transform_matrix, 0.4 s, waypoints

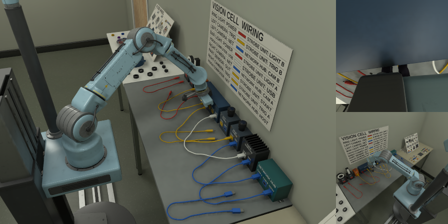R 666 184 40, 28 0 -96, -1 -100 0, 10. Base. Camera 164 -847 863, 22 76 -61, 96 -29 -1
matrix: 0.960 -0.008 0.279 0.666 -0.008 -1.000 -0.003 0.184 0.279 0.001 -0.960 0.040; gripper: 0.010
base: 0.000 0.000 0.000

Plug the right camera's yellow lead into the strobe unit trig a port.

matrix: 0.959 -0.005 0.285 0.672 -0.005 -1.000 -0.002 0.184 0.285 0.001 -0.959 0.039; gripper: 0.000
